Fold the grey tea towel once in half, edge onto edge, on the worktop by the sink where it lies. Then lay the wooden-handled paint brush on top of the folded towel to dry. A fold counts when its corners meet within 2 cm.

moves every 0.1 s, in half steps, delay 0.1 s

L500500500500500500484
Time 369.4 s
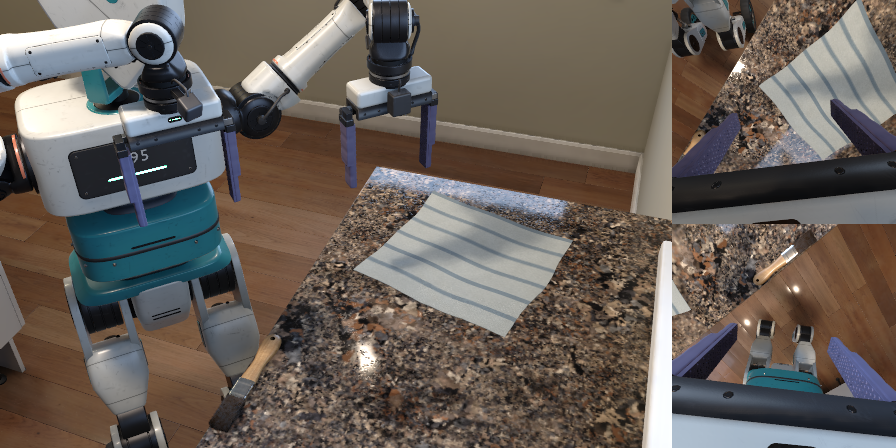C537 R440659471500600500408500461128e366607476 L516675514500600500592500539128e513624587

L506506512500510500500
L513514528500524500469
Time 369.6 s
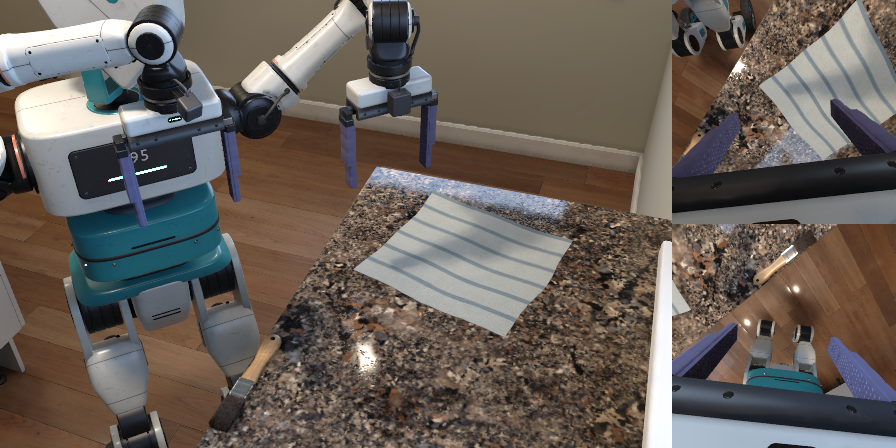C537 R440659471500600500408500461128e366607476 L516675514500600500592500539128e513624587

L519520540500534500500e518546533
L520522543500536500460e511540534
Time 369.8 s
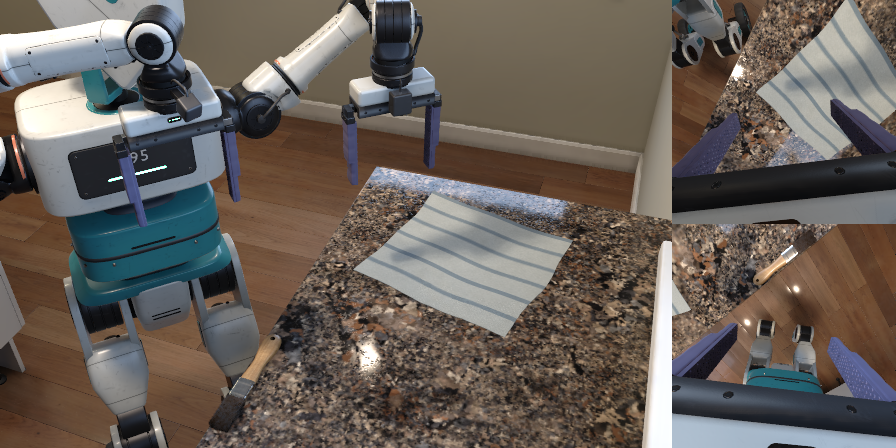C537 R440659471500600500408500461128e366607476 L518677518500600500596500528118e515627590

L519522540500536500474e504536533
L519524540501536498478e502536534
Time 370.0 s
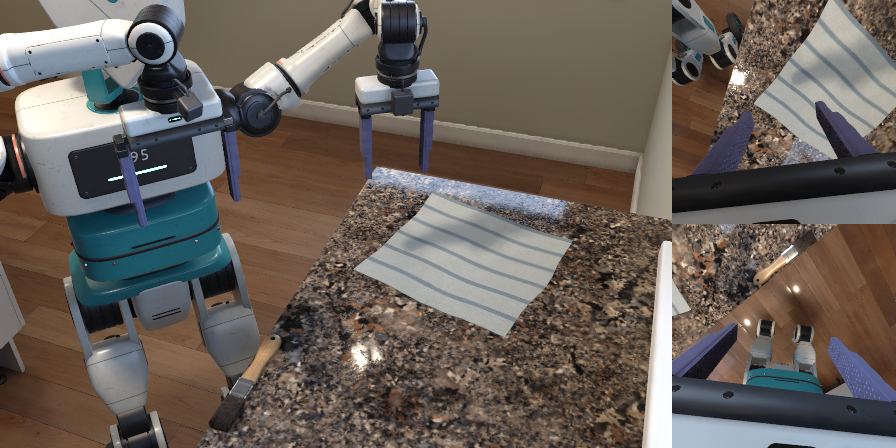C537 R440659471500600500408500461128e366607476 L520679522500600499599500515081e516632594

L519524540501536498500e499532530
L517524539503536499484e496528531
